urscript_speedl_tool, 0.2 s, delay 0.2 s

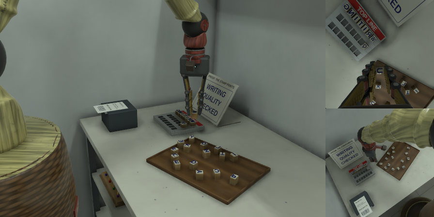R 106 416 1047, 2 100 -2, 97 -3 -22, 19. Base. Camera 531, 0 37 93, 100 0 0

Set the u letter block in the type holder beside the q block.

speedl(in_tool([0.130, -0.055, 0.045, -0.05, 0.03, -0.99]), a=5)
rq_move(237)
set_base([0.000, 0.000, 0.00])
